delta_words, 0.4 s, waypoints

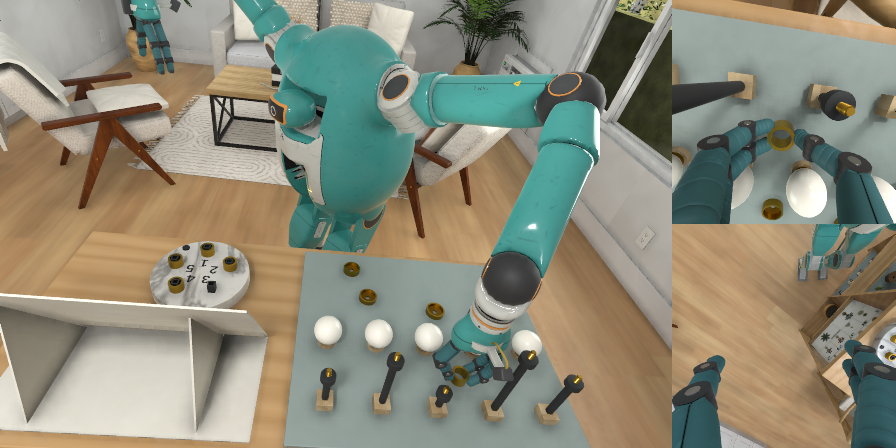R -425 321 1014, 0 100 0, 65 0 -76, 126, tips 0 -75 146, 12 74 147, -12 74 147. L 272 595 366, 0 100 -1, -100 0 -7, 19, tips 0 18 145, 12 -19 146, -12 -19 147. Base. Camera 646, 6 62 78, 100 -10 0

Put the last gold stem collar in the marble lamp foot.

R right 0 tipaway 0 L left 58 up 61 away 22 tipaway 0 close 15t500487495i500510497m500510497 B500500499
